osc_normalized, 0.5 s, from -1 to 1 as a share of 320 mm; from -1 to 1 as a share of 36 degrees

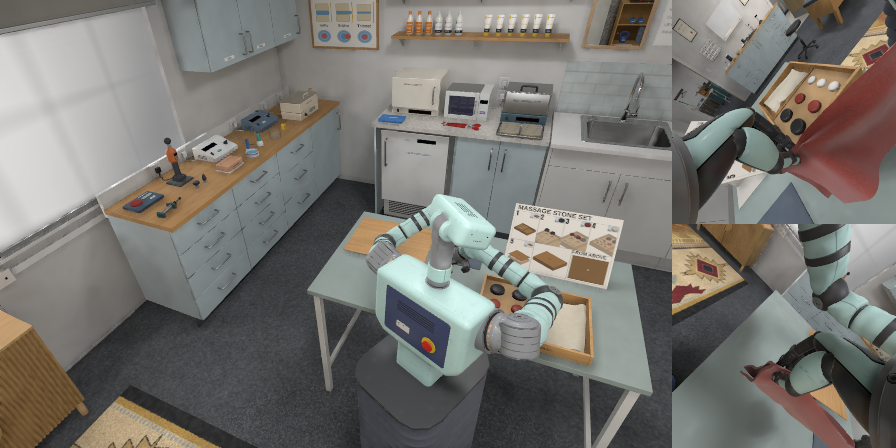R 320 199 201, 1 -1 -100, -28 96 -1, 2, tips 14 37 102, 17 51 106, 3 52 104. L 508 253 203, 1 -1 -100, -27 96 -1, 2, tips 14 -28 105, 18 -44 106, 3 -42 105. Base. Camera -714 -471 1296, 51 65 -57, 76 -65 -6

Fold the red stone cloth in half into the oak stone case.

[0.016, -0.015, -0.002, 0.007, 0.008, 0.000, 1.00, 0.000, 0.000, 0.000, 0.000, 0.000, 0.000, 0.000, 0.000, 0.000, 0.015, -0.015, -0.005, 0.008, 0.008, 0.001, 1.00, 0.000, 0.000, 0.000, 0.000, 0.000, 0.000, 0.000, 0.000, 0.000, 0.243, -0.285, -0.355]
